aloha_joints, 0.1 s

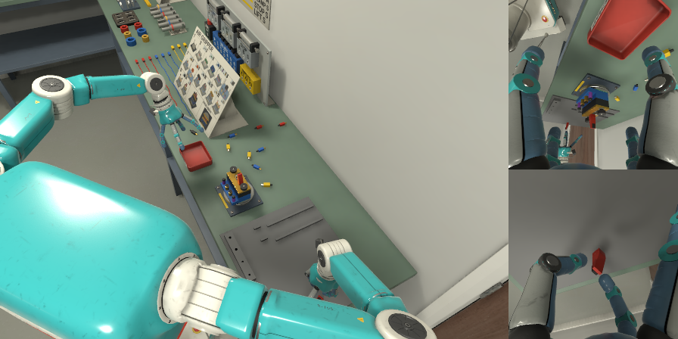R joints 16 94 -50 121 74 -58 145, 277 -468 74, 0 0 -100, -29 -96 0, 24, tips 0 -18 123, 96 0 108, 0 19 123, -96 0 108. L joints 80 37 -87 57 -58 66 61, 567 137 168, -8 -44 -90, 81 49 -32, 126, tips 0 73 123, 73 0 123, 0 -73 123, -73 0 123. Torso joints 580. Base. Camera -145 -409 1057, 59 22 -77, 39 -92 3
[1.400, 0.645, -1.512, 1.002, -1.004, 1.144, 1.057, 1.00, 0.000, 0.073, 0.123, 0.073, 0.000, 0.123, 0.000, -0.073, 0.123, -0.073, 0.000, 0.123, 0.273, 1.635, -0.877, 2.108, 1.290, -1.005, 2.523, 0.19, 0.000, -0.018, 0.123, 0.096, 0.000, 0.108, 0.000, 0.019, 0.123, -0.096, 0.000, 0.108, 0.580, 0.000, 0.000, 0.000]

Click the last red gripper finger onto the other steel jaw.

[1.399, 0.644, -1.512, 1.001, -1.004, 1.144, 1.057, 1.00, 0.000, 0.073, 0.123, 0.073, 0.000, 0.123, 0.000, -0.073, 0.123, -0.073, 0.000, 0.123, 0.241, 1.667, -0.878, 2.101, 1.304, -0.961, 2.534, 0.19, 0.000, -0.019, 0.123, 0.096, 0.000, 0.108, 0.000, 0.019, 0.123, -0.095, 0.000, 0.109, 0.580, 0.000, 0.000, 0.000]
